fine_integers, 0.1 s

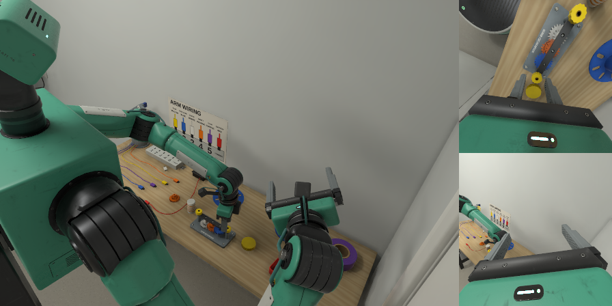R 411 -401 554, 80 59 -7, 56 -71 42, 110. L 524 -111 96, 0 0 -100, 90 44 0, 40. Base. Camera -59 -610 970, 61 53 -59, 68 -73 5
41082,-40091,55410,-18937,-11301,-20453,11000,52364,-11121,9587,-16566,-26671,-40,4030,0,0,0

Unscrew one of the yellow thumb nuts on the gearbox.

41082,-40068,55416,-18934,-11316,-20463,11000,52398,-11169,9471,-16570,-26667,-33,4030,-8,4,1
